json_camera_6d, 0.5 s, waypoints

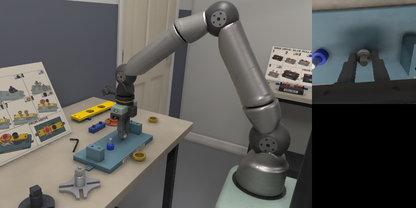R -122 109 1024, -8 94 33, 43 -27 86, 25. Camera 1360, 8 -94 -33
{"arm": {"position": [-0.122, 0.109, 1.024], "rotation": [-0.901, -0.211, 0.380, 0.428, -0.270, 0.863], "gripper": 0.025}}

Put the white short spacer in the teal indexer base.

{"arm": {"position": [-0.123, 0.119, 1.028], "rotation": [-0.900, -0.211, 0.381, 0.428, -0.271, 0.862], "gripper": 0.020}}
